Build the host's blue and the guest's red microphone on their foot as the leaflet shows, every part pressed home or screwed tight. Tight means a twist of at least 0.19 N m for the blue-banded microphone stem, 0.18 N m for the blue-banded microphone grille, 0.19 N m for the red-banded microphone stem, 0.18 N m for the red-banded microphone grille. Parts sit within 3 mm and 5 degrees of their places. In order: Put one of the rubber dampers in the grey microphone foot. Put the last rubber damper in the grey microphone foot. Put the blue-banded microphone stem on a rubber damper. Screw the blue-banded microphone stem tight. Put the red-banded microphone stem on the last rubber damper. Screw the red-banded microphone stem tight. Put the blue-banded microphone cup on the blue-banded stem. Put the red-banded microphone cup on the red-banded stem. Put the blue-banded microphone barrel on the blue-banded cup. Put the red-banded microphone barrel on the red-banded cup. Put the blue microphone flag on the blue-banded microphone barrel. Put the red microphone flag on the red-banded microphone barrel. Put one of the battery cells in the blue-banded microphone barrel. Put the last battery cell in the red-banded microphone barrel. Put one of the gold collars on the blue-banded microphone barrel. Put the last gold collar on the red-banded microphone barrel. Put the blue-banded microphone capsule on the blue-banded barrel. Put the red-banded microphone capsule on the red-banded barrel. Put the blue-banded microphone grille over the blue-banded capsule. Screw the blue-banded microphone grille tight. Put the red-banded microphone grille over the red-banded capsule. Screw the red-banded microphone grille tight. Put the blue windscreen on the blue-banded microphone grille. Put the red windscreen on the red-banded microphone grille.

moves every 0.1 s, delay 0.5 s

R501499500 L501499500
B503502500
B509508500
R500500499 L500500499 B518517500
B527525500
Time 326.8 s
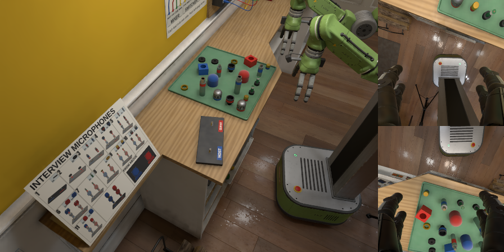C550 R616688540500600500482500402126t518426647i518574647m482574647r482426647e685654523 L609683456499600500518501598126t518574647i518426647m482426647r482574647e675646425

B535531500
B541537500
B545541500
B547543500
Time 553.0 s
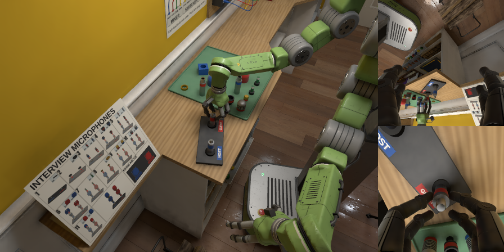C550 R527722452500600500422500563023t519482647i518520647m482519647r482480646e601653474 L547696321483587546407500464126t518574647i518426647m482426647r482574647e599646358

Rm500495500r500505500
R501499501500503500500m500495500r500505500
R502499500500507500500m500495500r500505500
R503500500500513500500m500494500r500505500
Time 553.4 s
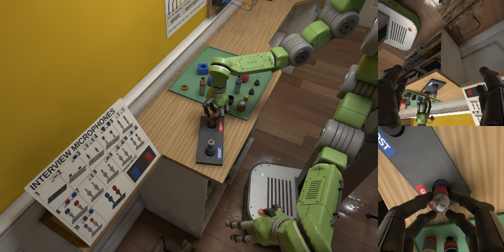C550 R527722452500600500422500563023t519481647i518520647m482514647r482486646e601653474 L547696321483587546407500464126t518574647i518426647m482426647r482574647e599646358

R503500499500517500500t500502499m500498500r500503500
R503499498500519500500t500510496i500487495m500489494r500511494
R502499498500520500500t500520492i500474489m500476485r500524486
R502499498500520501500t500527487i500463480m500466476r500533477
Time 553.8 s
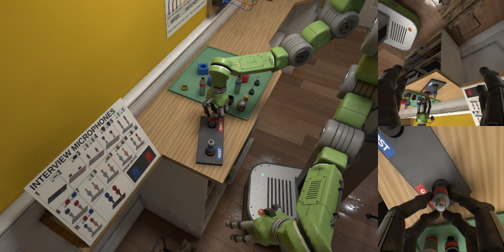C550 R527722452500600500425500567023t519481647i518520647m482508647r482491647e601653474 L547696321483587546407500464126t518574647i518426647m482426647r482574647e599646358

R502499499500519501500t500526487i500465481m500468477
R501499499500513500500t500526487i500465481m500468478
hold
hold
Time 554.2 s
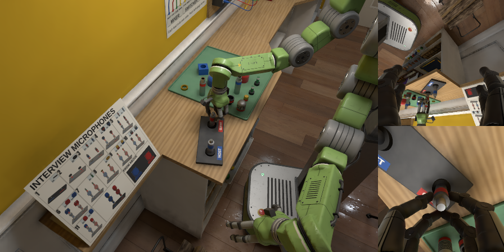C550 R528722451500600500446500584019t519483646i518518646m482505646r482494646e602654473 L547696321483587546407500464126t518574647i518426647m482426647r482574647e599646358

R501499501499501501500
R501499500499507501500
R501500499500514500500
R501501498500519500500
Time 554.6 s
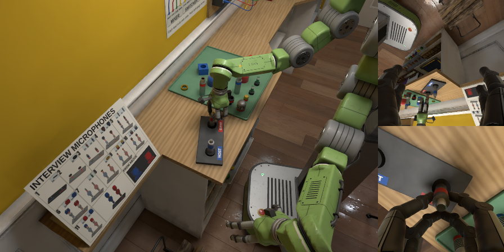C550 R528722450500600500463500593018t518484646i518517646m482504645r482495645e602654473 L547696321483587546407500464126t518574647i518426647m482426647r482574647e599646358

R501502498500520500500
R501503499500520500500
R501502499500520500500
R501502499501520500500
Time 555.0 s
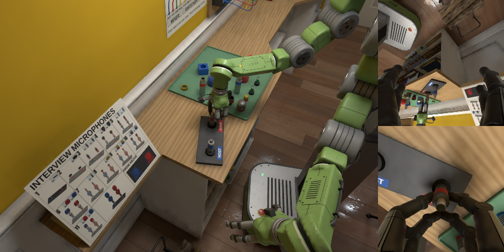C550 R528722450500600500473500596018t518483646i518517646m482504645r482495645e602655473 L547696321483587546407500464126t518574647i518426647m482426647r482574647e599646358

R500502499501520500500
R500502499500520500500
R500502499500520499500
R500502499500520499500
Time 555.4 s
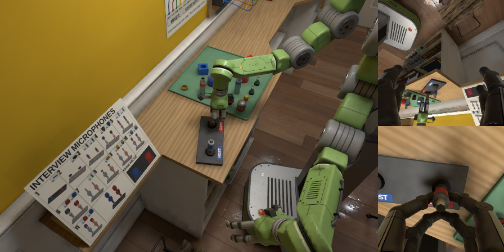C550 R529722448499600499503501600018t518484646i518517646m482504645r482495645e602655473 L547696321483587546407500464126t518574647i518426647m482426647r482574647e599646358

R500502499500520500500
R500502499500520500500
R500502500500520500500
R499503500500520500500
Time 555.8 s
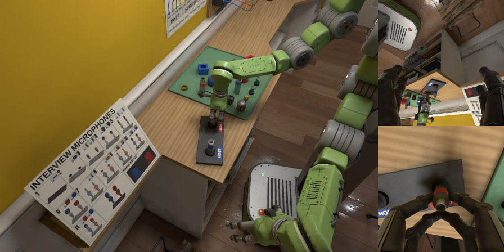C550 R528722447500600500532500595018t518484646i518517646m482504645r482495645e601656472 L547696321483587546407500464126t518574647i518426647m482426647r482574647e599646358

R499502500500520499500
R499502500500520499500
R499503500500520500500
R499502501500520500500
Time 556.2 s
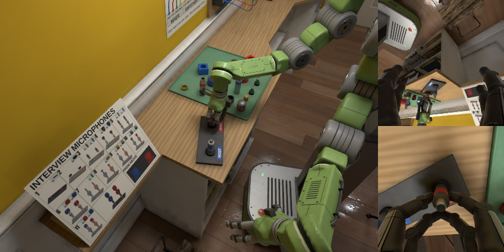C550 R528722446499600500558500582018t518484646i518517646m482504645r482495645e601656472 L547696321483587546407500464126t518574647i518426647m482426647r482574647e599646358

R499502501500520500500
R499502501500520500500
R499502501500520499500
R499503501500520499500
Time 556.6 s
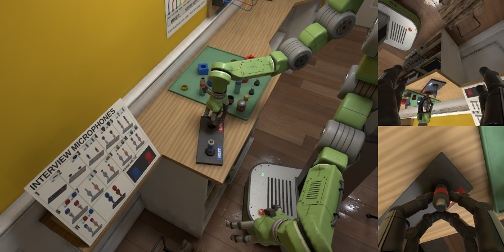C550 R527722445500600500579500561018t518484646i518518646m482504645r482495645e600656471 L547696321483587546407500464126t518574647i518426647m482426647r482574647e599646358

R499503502500520500500
R499502502500520500500
R499502502500520500500
R499503502500520500500i499465482
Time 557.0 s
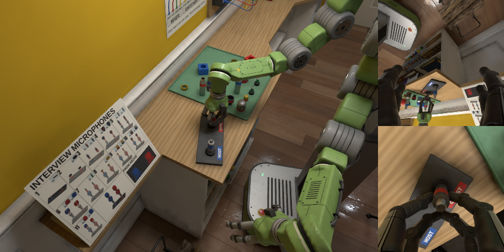C550 R526722444500600500594500535018t518484646i518518646m482504645r482495645e598656471 L547696321483587546407500464126t518574647i518426647m482426647r482574647e599646358

R499503502500520500500i499465482
R500502503499520499500i499465482
R500502503499520499500i499465482
R500503503500520500500i499465482
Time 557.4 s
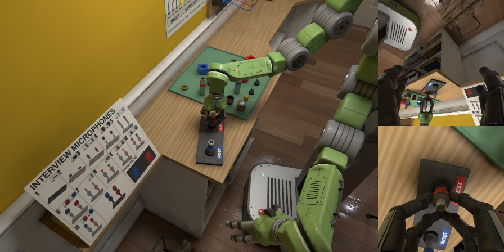C550 R525722444500600501600500506018t518484646i518518646m482504645r482495645e597656470 L547696321483587546407500464126t518574647i518426647m482426647r482574647e599646358

R500503503500520500500i499465482
R500503503500520500500i498465481
R500503503500520500500i498465481
R500502504500520499500i498465482
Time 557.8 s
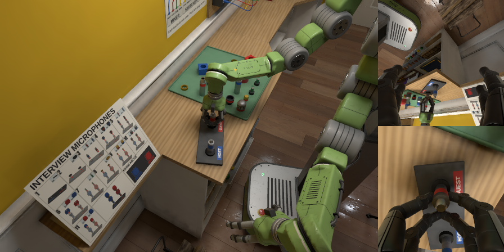C550 R524722444500600500597500477018t518484646i518518646m482504645r482495645e596655470 L547696321483587546407500464126t518574647i518426647m482426647r482574647e599646358

R500503504500520499500i498465482
R501503504500520500500i498465481
R501502504500520500500i498465481
R501503504500520500500i498465481
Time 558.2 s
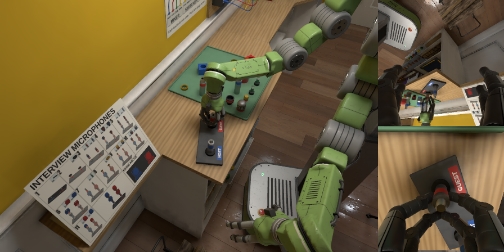C550 R522723445500600500586501449018t518484646i518518646m482504645r482495645e595655470 L547696321483587546407500464126t518574647i518426647m482426647r482574647e599646358

R501503504500520500500i498465482
R502502504500519500500i498465482
R502502504499519500500i498465482
R502503504499518500500i498465481
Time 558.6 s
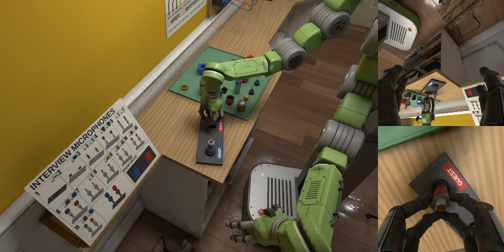C550 R521723445500600500567500426018t518484646i518518646m482504645r482495645e594655470 L547696321483587546407500464126t518574647i518426647m482426647r482574647e599646358

R502503503500516500500i498465481
R502503503500515499500i498465482
R502503503500514499500i498465482
R503502503500514500500i498465482
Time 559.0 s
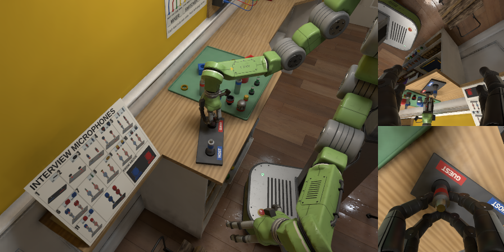C550 R521723446500600500544500410018t518484646i518518646m482504645r482495645e594656470 L547696321483587546407500464126t518574647i518426647m482426647r482574647e599646358

R503502503500514500500i498465482
R503503503500514500500i498465482
R503503503500514500500i498465482
R503503503500514500500i498465482
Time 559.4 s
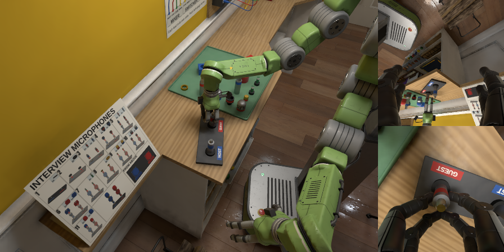C550 R520723447500600500522500402018t518484646i518518646m482504645r482495645e593655471 L547696321483587546407500464126t518574647i518426647m482426647r482574647e599646358

R503502503500515500500i498465482
R503502503500515500500i498465482
R503503503500514500500i498465482
R503503502500511500500i498465482
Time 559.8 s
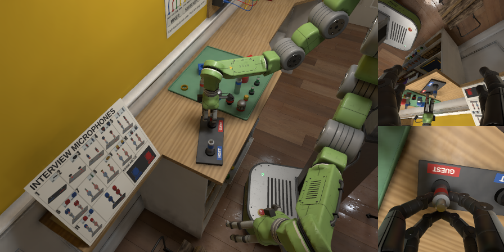C550 R520723448500600500502500400018t518484646i518518646m482504645r482495645e594656471 L547696321483587546407500464126t518574647i518426647m482426647r482574647e599646358

R503502502500508500500i497465482
R501499500500497500500i497465482
Ri497465482
R501500500i497465481
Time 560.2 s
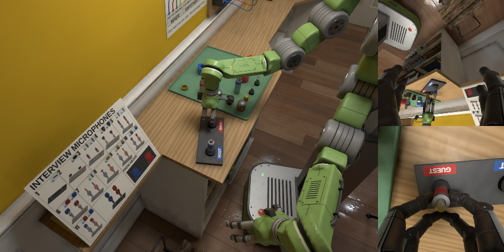C550 R520723449500600500481500402018t518484646i518518646m482504645r482495645e594656471 L547696321483587546407500464126t518574647i518426647m482426647r482574647e599646358

Ri497465481
Ri497465481
R501500501500501500500i497465481
R501501501500503500500i497465481
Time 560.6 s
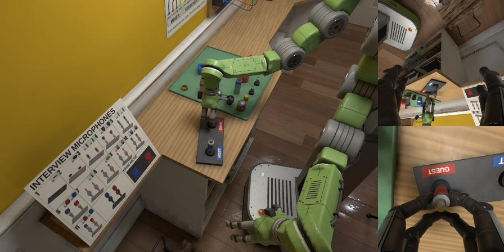C550 R520723449500600500481500402018t518484646i518518646m482504645r482495645e594656471 L547696321483587546407500464126t518574647i518426647m482426647r482574647e599646358

R502502502500504500500i497465481
R502502502500504500500i497465482
R501502501500504500500i497465481
R501502501500504500500i497465481
R502502502500504500500i496465482
R501501502500504500500i496465482
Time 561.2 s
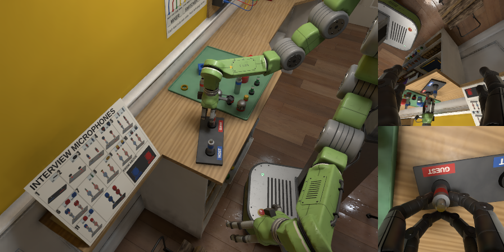C550 R520723449500600500478500402018t518484646i518518646m482504645r482495645e594656472 L547696321483587546407500464126t518574647i518426647m482426647r482574647e599646358

R501501501500504501500i496465481
R501502501500503501500t502526487i496465481
Ri496465482
R501501501500502500500i496465482
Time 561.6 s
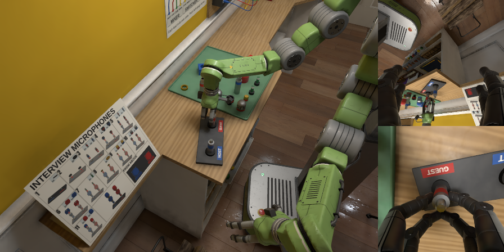C550 R520723449500600500474500403018t518484646i518518646m482504645r482495645e594656472 L547696321483587546407500464126t518574647i518426647m482426647r482574647e599646358

Ri496465481
R501502501500503500500i496465481
Ri496465482
Ri496465482
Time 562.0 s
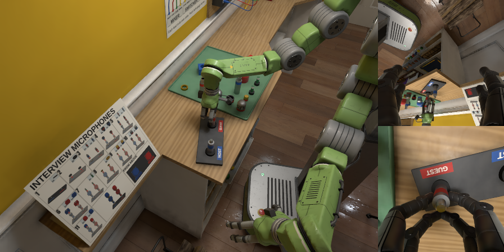C550 R520723449500600500470500404018t518484646i518518646m482504645r482495645e594657472 L547696321483587546407500464126t518574647i518426647m482426647r482574647e599646358

R502501501500502500500i496465482
Ri496465481
R501502501500503500500i496465481
Ri496465481
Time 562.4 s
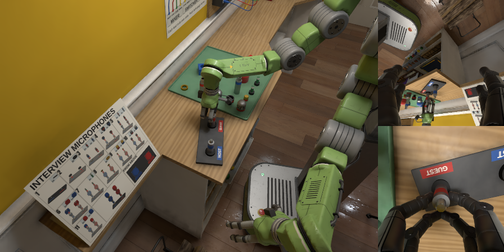C550 R520723449500600500468500405018t518484646i518518646m482504645r482495645e594656472 L547696321483587546407500464126t518574647i518426647m482426647r482574647e599646358

Ri495465482
R502501501500502501500i495465482
R502502501500503500500i495465482
Ri495465481
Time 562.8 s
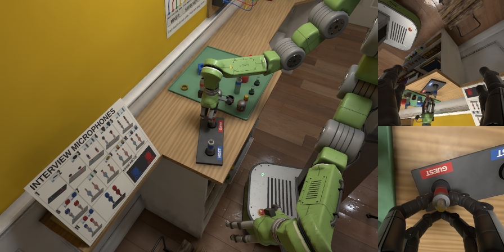C550 R520723449500600500467500406018t518484646i518518646m482504645r482495645e594656472 L547696321483587546407500464126t518574647i518426647m482426647r482574647e599646358

R501502501500502500500i495465481
Ri495465481
R502501501500503500500i495465482
Ri495465481
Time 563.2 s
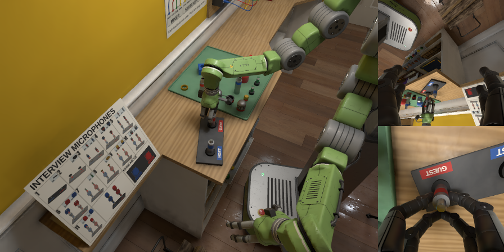C550 R520723450500600500465500406018t518484646i518518646m482504645r482495645e594657472 L547696321483587546407500464126t518574647i518426647m482426647r482574647e599646358

R501502501i495465481
Ri495465481
Ri495465482
Ri495465481
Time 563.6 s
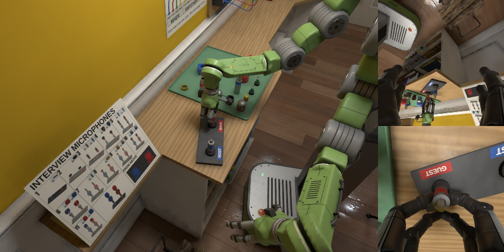C550 R520723450500600500464500407018t518484646i518518646m482504645r482495645e594657472 L547696321483587546407500464126t518574647i518426647m482426647r482574647e599646358

Ri495465481
Ri495465481
Ri495465481
Ri495465481
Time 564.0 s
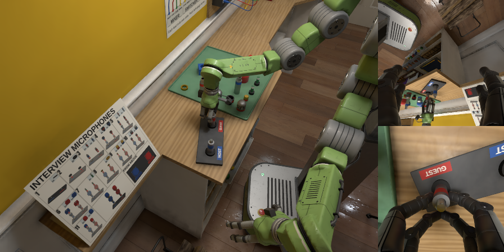C550 R520723450500600500463500407018t518484646i518518646m482504645r482495645e594657472 L547696321483587546407500464126t518574647i518426647m482426647r482574647e599646358

Ri495465481
Ri495465481
Ri495465481
R501500501500500500500i495465481
Ri495465481
Ri494465481
Ri494465481
R501499501500500500500i494465481
Ri494465481
Ri494465481
Ri494465481
Rt501520491i497473488m500475485r500525485
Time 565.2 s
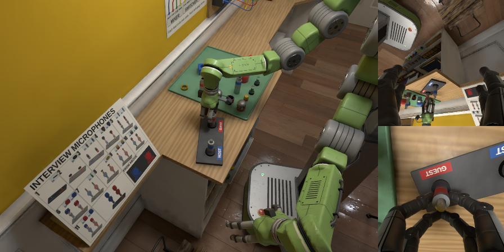C550 R520723450501600500464500407018t518484646i518518646m482504645r482495645e594656472 L547696321483587546407500464126t518574647i518426647m482426647r482574647e599646358

Rt500507498i498490497m500491496r500509496
Rt500499500i500500501m500501500r500499500
Rt500499500i500501500r500499500
Rt500498500i500501500m500501500r500499500
Rt500498499i500501499m500502499r500498499
Rt500495500i500505500m500507500r500493500
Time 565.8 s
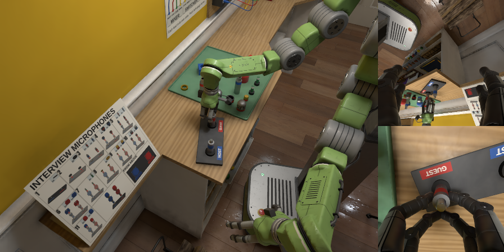C550 R520722450501600500465500406019t518483646i518518646m482505646r482494645e594656472 L547696321483587546407500464126t518574647i518426647m482426647r482574647e599646358

Rt500489500i500512500m500518501r500482501
Rt500488500i500513500m500521501r500480501
Rt500493500i500508500
Rt500499500i500501500m500509500r500492500
Ri500497500
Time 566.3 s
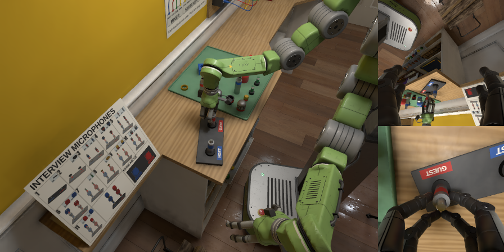C550 R520723450501600500464500407025t518480646i518521647m482508646r482492645e594656472 L547696321483587546407500464126t518574647i518426647m482426647r482574647e599646358

hold
Rr500499500
hold
hold
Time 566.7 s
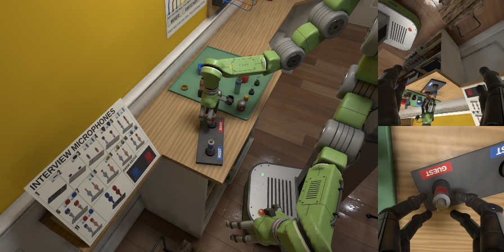C550 R520723450501600500464500407048t518469646i518533647m482527647r482472646e594656472 L547696321483587546407500464126t518574647i518426647m482426647r482574647e599646358

R502495501500501501500
R502490501
R501484500
R501477500500499500500
R502472502500498500500
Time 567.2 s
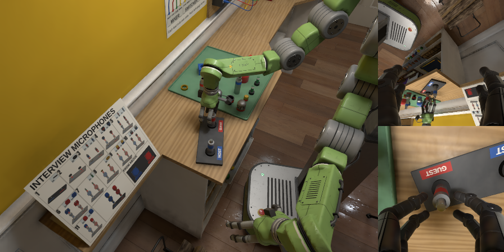C550 R520723450501600500464500407044t518470646i518530647m482530647r482470646e594656472 L547696321483587546407500464126t518574647i518426647m482426647r482574647e599646358

R502471507500498500500
R506476521500498500500
R510485535500497499500
R512493544500497499500
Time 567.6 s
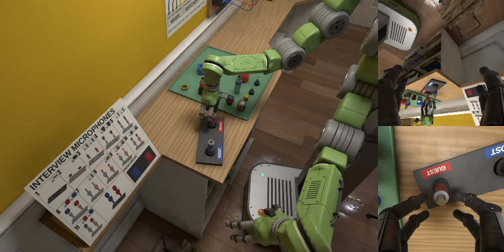C550 R520716450500600500464500407043t518470646i518530647m482530647r482470646e595656472 L547696321483587546407500464126t518574647i518426647m482426647r482574647e599646358

R513498547500497499500
R513500548
R513500547501498500500
R513500547501497500500
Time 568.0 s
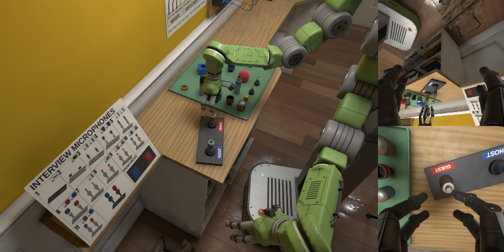C550 R522706458499600500467500405043t518470646i518530647m482530647r482470646e598656475 L547696321483587546407501464126t518574647i518426647m482426647r482574647e599646358

R514500547501497500500
R515500548501498500500
R516502547501498499500
R517503546501497499500
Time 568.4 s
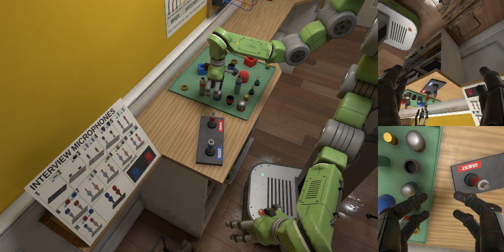C550 R528706478499600499471499404043t518470646i518530647m482530647r482470646e604658482 L547696321483587546407500464126t518574647i518426647m482426647r482574647e599646358

R518503545500497500500
R518503545500498500500
R519504546501498500500
R520504545501497500500
